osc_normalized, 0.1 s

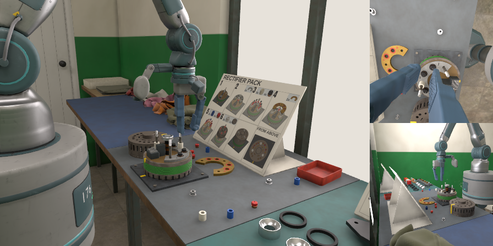R 409 166 156, 0 0 -100, -99 -16 0, 22. Camera 328 -631 399, 10 96 -27, 99 -11 0

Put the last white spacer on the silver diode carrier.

[0.008, -0.061, 0.002, 0.002, 0.002, -0.098, 0.50]
